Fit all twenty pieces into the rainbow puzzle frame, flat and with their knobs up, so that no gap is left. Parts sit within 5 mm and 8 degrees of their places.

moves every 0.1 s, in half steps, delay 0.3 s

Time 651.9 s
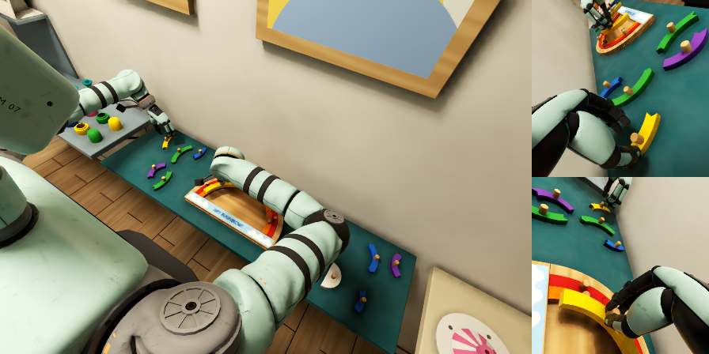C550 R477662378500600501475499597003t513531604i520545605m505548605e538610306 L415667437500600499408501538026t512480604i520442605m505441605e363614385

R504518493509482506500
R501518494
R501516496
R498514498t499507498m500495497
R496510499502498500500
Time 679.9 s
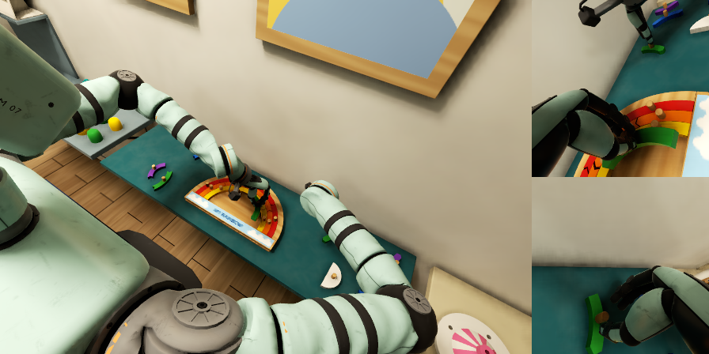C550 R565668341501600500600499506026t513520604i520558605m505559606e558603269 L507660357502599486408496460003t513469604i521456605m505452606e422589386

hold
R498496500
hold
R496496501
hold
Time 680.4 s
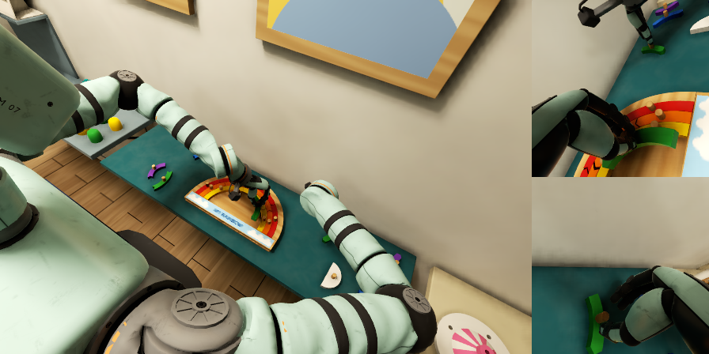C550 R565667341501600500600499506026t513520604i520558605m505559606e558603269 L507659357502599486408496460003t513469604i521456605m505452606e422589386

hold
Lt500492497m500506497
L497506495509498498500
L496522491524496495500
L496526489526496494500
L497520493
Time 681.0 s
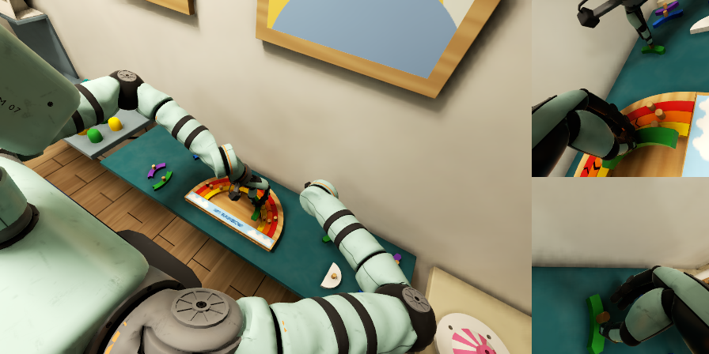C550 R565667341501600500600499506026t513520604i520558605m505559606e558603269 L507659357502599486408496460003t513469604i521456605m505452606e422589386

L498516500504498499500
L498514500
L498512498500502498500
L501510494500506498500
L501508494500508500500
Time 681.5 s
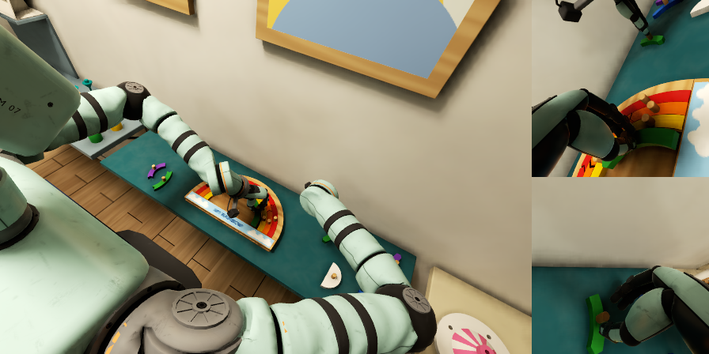C550 R565667341501600500600499506026t513520604i520558605m505559606e558603269 L507665356505600500409505458003t513469604i521456605m505452605e425595384

L499504496
L497502497
hold
hold
Re497518497
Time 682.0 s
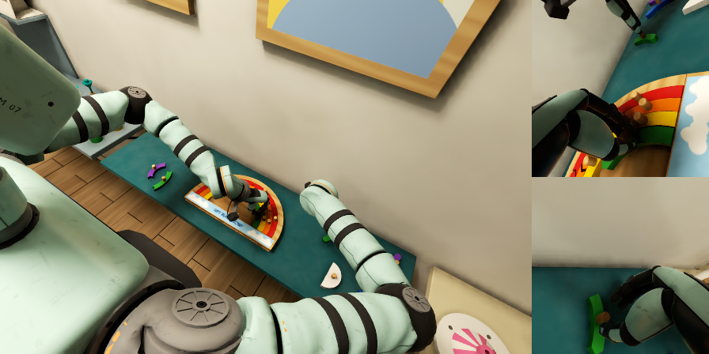C550 R565667341501600500600499506026t513520604i520558605m505559606e558603269 L508669355505600500408505461003t513469604i521456605m505452605e425597383

Re488548489
R496496499e477570484
Re468580487
Re461582491
Re454584496
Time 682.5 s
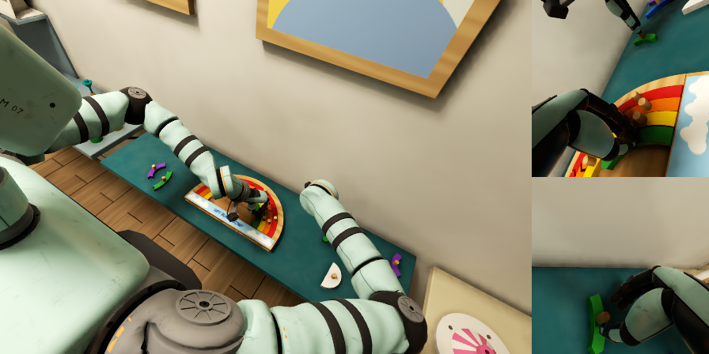C550 R565667341500600500600500506026t513520604i520558605m505559606e557608268 L508669355506600500408505461003t513469604i521456605m505451605e425598383

Re446580502
Re439576509
Re438566512
R498498498e459540511
hold
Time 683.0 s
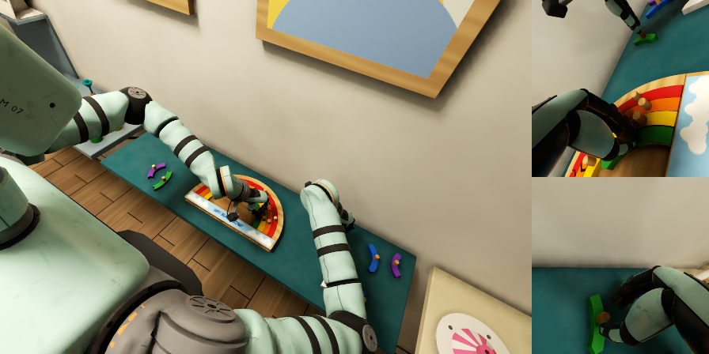C550 R565667341500600500600500506026t513520604i520558605m505559606e546630265 L508669355506600500408505461003t513469604i521456605m505451605e425598383

hold
hold
R498506500t500502500i500498500m500498500 L497498497t500494498i499503499m500505498
R498516500t500506500i500495500m500494500 L497496497t500497499i499501499m500502499
R498518500i500495500 Lt500501500i500499500m500499500
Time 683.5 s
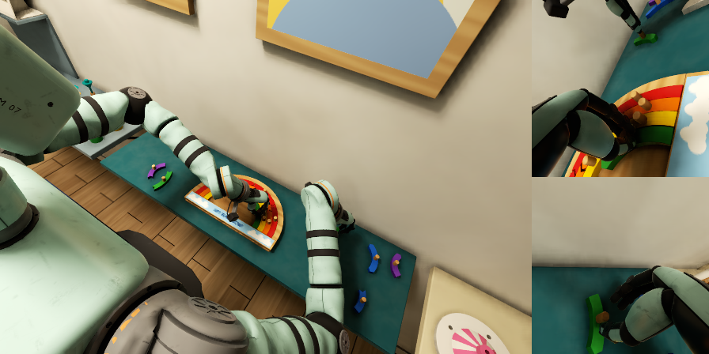C550 R565667341500600500600500506026t513520604i520558605m505559606e537639267 L508669355506600500408505461003t513469604i521456605m505451605e425598383

R498514500t500505500i500494500m500494500 Li500499500
R496506499t500504500i500494500m500494500 Lt500502500i500499500m500499500
R497500497t500504500i500494500m500494500 Lt500502500i500498500m500499500
Rt500504500i499494500m500494500 L498494500t500505500i500495500m500496499
Rt500504500i499494500m500494500 L498490500t500509500i500489500m500491499
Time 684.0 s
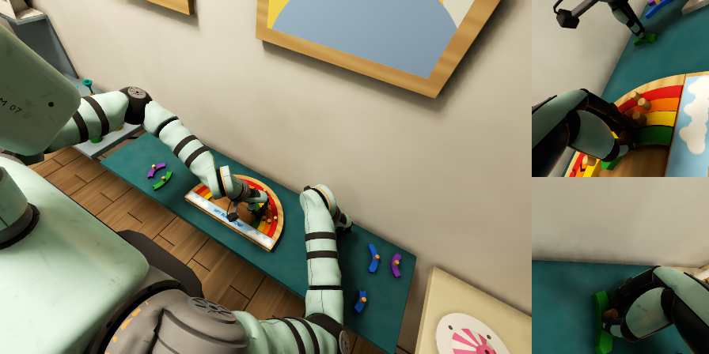C550 R565672341501600500600499506015t513525604i520553606m505553606e537639266 L508669355506600500408505461006t513470604i521454605m505449606e425598383

Rt500501499i499498499m500498499 L498478500i500490500e503480503
R496492499t500506498i499497498m500498498 L498466502m500496500
R496478499t501510497i499496498m500497498 L493462503i499497500
R494464501500498500500 L485466505500502500500m500501500
R480454506500486500500m499496498 L469480509500508500500
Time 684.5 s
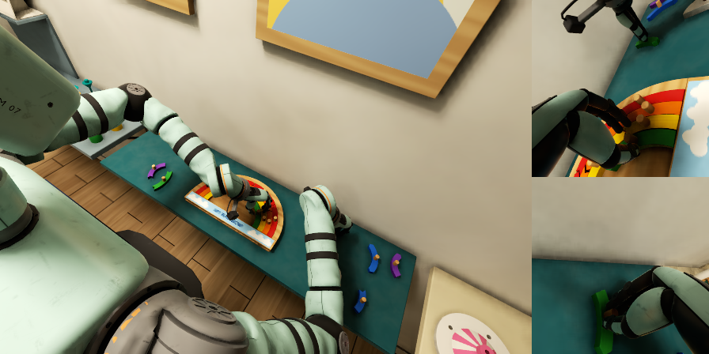C550 R565672341501600500600499506006t513528605i520546606m506546606e537640266 L508667355506600500408505461022t512478604i521445605m505441605e426595383

R464450512500468500500 L456492514500512500500
R447452519500448500500e523480489 L435496524502518502500
R429460523500432500500e529474482 L417498532502524502500
R414478527500420500500e525476481 L401496537500528502500
R405494532500410502500 L388496540500530502500
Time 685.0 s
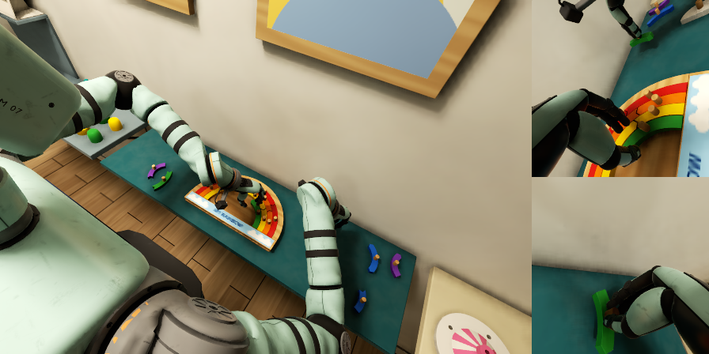C550 R560662343501600501597499523004t513530604i520547606m505546605e538639266 L500661358506600500405505468026t512480604i520442605m505441605e419590388

R402498533500406502500 L384498541499532504500e392454516
R400498533502406502500 L384500541499532504500e400442506
R403498531502406502500 L385500544499532504500e411436496
R405496532502408502500 L387500544499532504500e435426487
R405496532502408502500 L389502544500532502500e467414482
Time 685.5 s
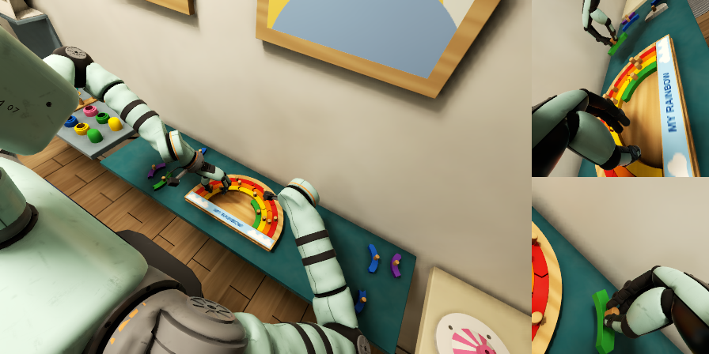C550 R539658350501600500557500582004t513530604i520547606m505546605e544633262 L474661368504600500400504493026t512480604i520442605m505441605e391582395

R405498532500406502500 L392506543500530502500
R405496530500410502500e489492567 L401512539501526504500
R407496530502414502500e479496575 L414516534501524504500e504466491
R407496530502412502500e471492584 L430516527499520504500e487494495
R405494530500408502500t500507498i499494498m500498499e460486595 L444516520499516504500e482508498
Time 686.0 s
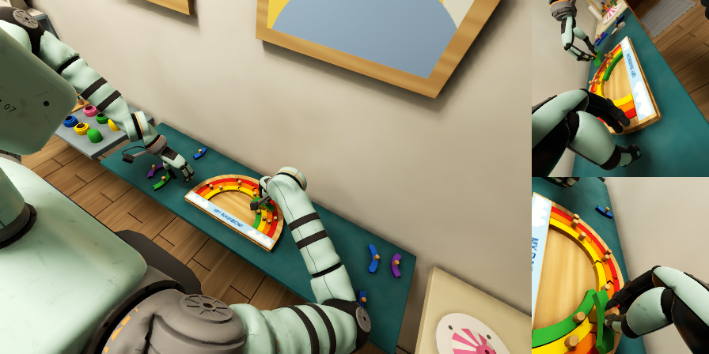C550 R510658360501600500464500593003t513530604i520547606m505545605e545629271 L440662381503600499403503525026t512480604i520442605m505441605e374562392

R407500528500412502500e447486597 L464512512e492508500
R416508526500422502500 Le500506502
R434510520500440502500 L498498498502502502500
R452512514502456500500 L501496496
R474508506502474500500
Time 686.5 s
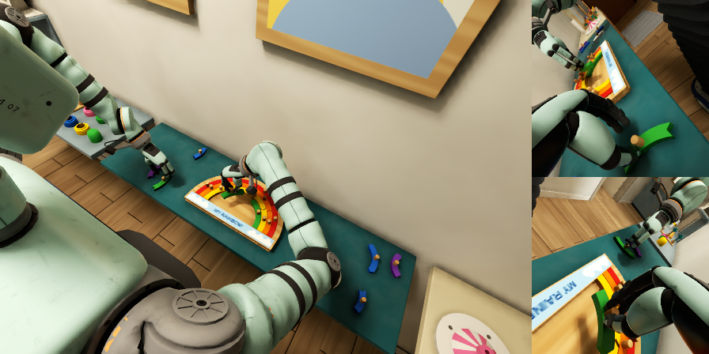C550 R485659369500600500407500536003t513530604i521547606m505546605e536626295 L425667387501600499407502538026t512480604i520442605m505441605e370560390

R492500500
hold
hold
hold
hold
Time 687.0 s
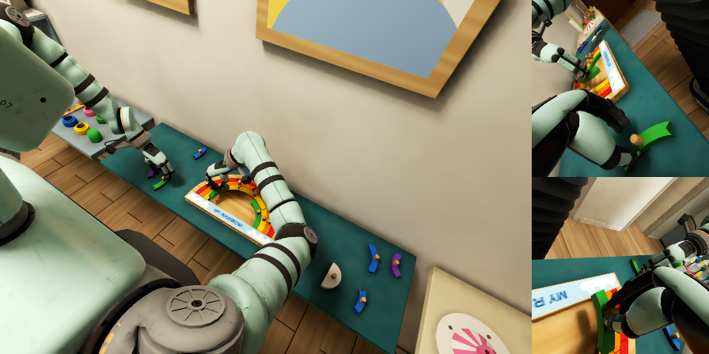C550 R475662373499600499400499507003t513530604i521546606m505546605e525624306 L426667387500600499408501539026t512480604i520442605m505441605e370560390

hold
R503498497 L503496497
hold
R503496497
L500498498
hold
R500502498500502502500
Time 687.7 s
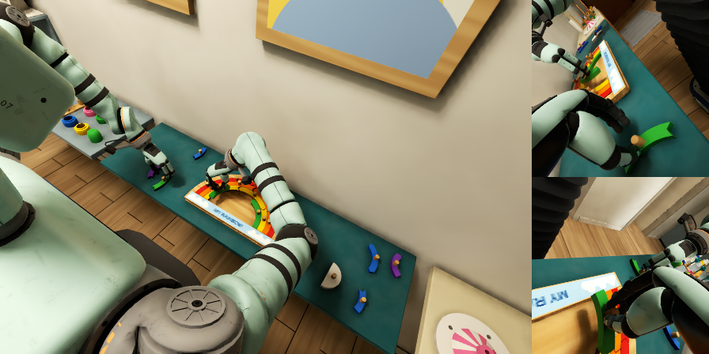C550 R476662373499600500400499508003t513530604i521546606m505546605e525624306 L426666386500600499408501539026t512480604i520442605m505441605e370560390

R500512502499508506500
R502520502499510506500
R502518498499506504500
R500514498
R498514498
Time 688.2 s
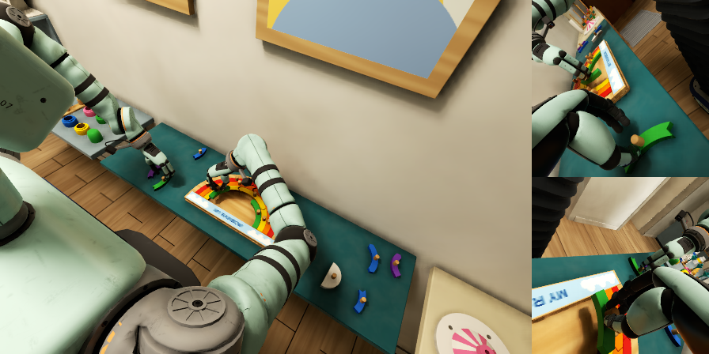C550 R476664373497600499401497511003t513530604i521546606m505546605e525625306 L426667386500600499408501539026t512480604i520442605m505441605e370560390

R497514495
R495512497
R492508498
R497504497
R498502498m501499500
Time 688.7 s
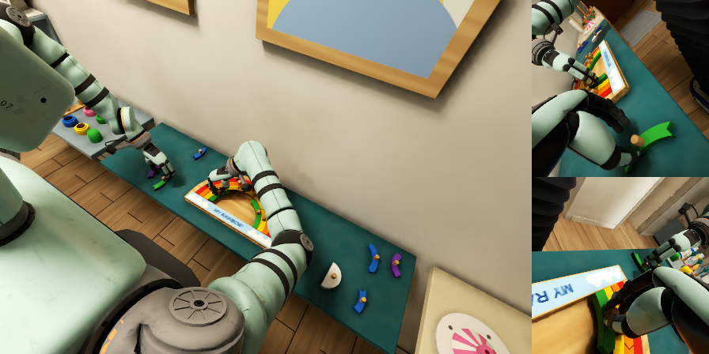C550 R475669373495600498401496513003t513530604i521546606m505546605e523628304 L426667386500600499408501539026t512480604i520442605m505441605e370560390

hold
hold
R501498496 L500476498e491488494
R501496496t500503499i499498499m500499500 L498450500e479472485
Rt500499500i500501500m499500500 L498428500e465462475
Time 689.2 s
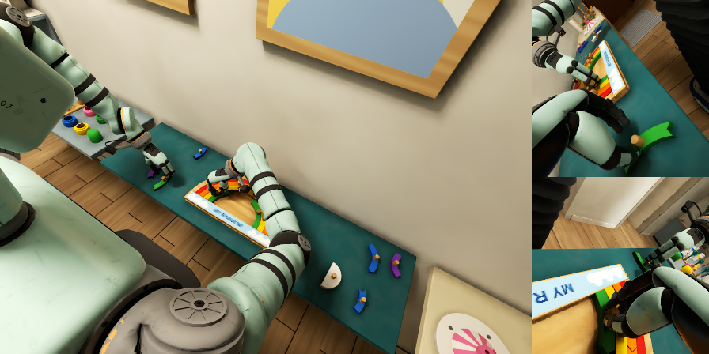C550 R474670373495600499401496513003t513530604i521546606m505546605e522629304 L426667386500600499408501539026t512480604i520442605m505441605e370560390

Rt500499500i500501500m500501500 L500414498e451464470
Rt500498500i500502500m500502500 L499424496e459470472
Rt500498500i500502500m500503500 L500442498e474478480
Rt500496500i500505500m500505500 L502470498e488494491
R502490498t500491500i500510500m500510500
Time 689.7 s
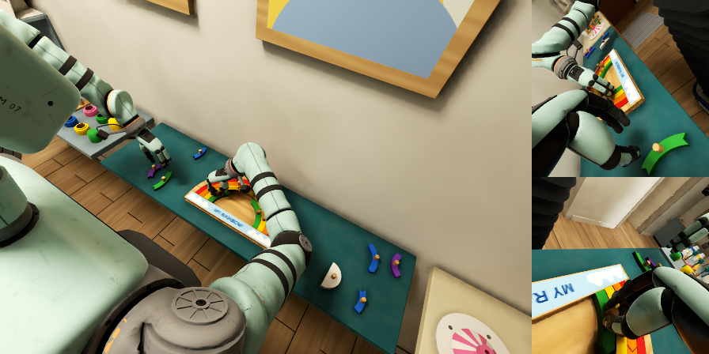C550 R475670373495600499401496513007t513528605i521548606m505547606e523629304 L426650387501600500408501539026t512480604i520442605m505441605e361552385

R500478498t500493500i499509500
R500464498t500496500
R503462495500502500500
R510468490500504500500
R523480479500506500500
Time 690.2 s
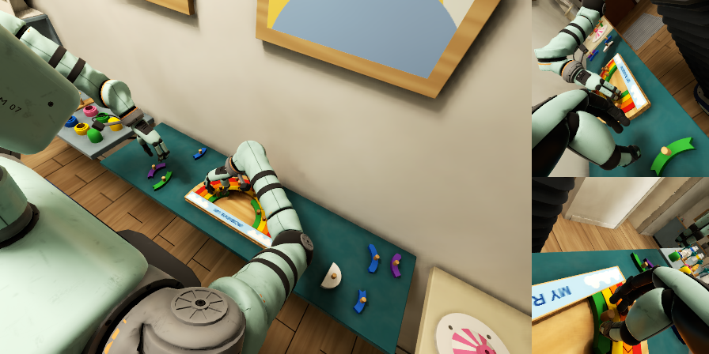C550 R475668373495600499401496513023t512521605i521557606m505556606e524629305 L426645387500600499408501539026t512480604i520442605m505441605e358549382

R536494467500512500500 L500496498
R555500455498518500500
R573498443498524500500
R585498431500528500500
R593498425498530500500e551504395
